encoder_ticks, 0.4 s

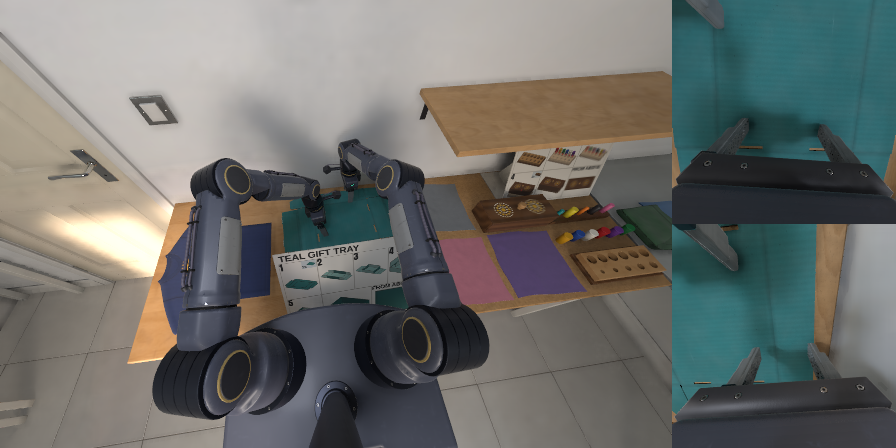R joints 1 85 8 33 -30 69 -80, 665 -150 39, -5 -1 -100, 100 6 -5, 67. L joints -9 77 10 70 -29 39 -55, 546 -30 17, 0 -21 -98, -100 0 0, 100. Torso joints 590. Base. Head -8 58. Camera 41 -10 809, 52 -7 -85, -14 -99 0
2054,3011,2136,2420,1703,2832,1137,67,1941,2924,2161,2842,1720,2488,1427,100,590,0,0,2048,1958,2707

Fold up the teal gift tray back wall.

2037,3035,2135,2408,1706,2819,1163,108,1944,2933,2159,2835,1720,2484,1427,100,589,0,0,2048,1957,2707
